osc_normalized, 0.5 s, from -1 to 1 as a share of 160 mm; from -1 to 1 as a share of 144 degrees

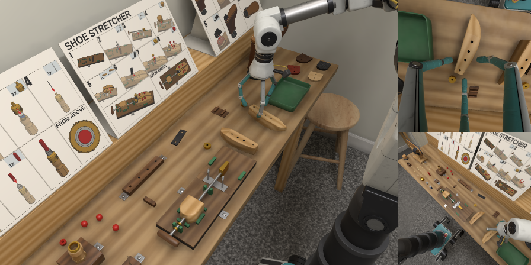R 421 -375 47, 0 0 -100, 46 89 0, 69, tips 0 -41 199, 36 20 199, -35 20 199. Base. Camera 125 551 835, 36 -62 -69, -87 -50 0

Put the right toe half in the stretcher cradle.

[0.003, 0.002, -0.069, 0.000, 0.000, 0.000, 0.20, 0.000, 0.000, 0.000, 0.000, 0.000, 0.000, 0.000, 0.000, 0.000, 0.000, 0.000, 0.000]
